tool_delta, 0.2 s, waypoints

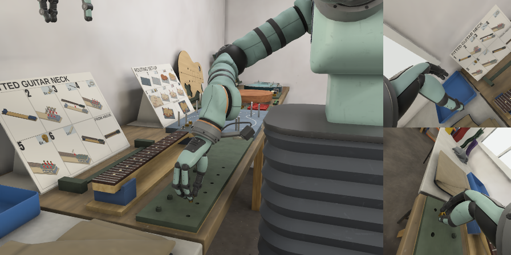R -1 288 611, 0 100 0, -74 0 -67, 6, tips 12 30 104, 20 48 105, 5 49 105. L -227 -60 630, 0 100 0, 94 0 -34, 70, tips 12 2 105, 18 -80 105, 3 -81 105. Base. Camera 329, 0 24 97, 100 0 0

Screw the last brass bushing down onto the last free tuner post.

R490486498500500497494t501509498i499496498m500495498 L500500500500500500500t500500500i500500500m500500500 B500500500
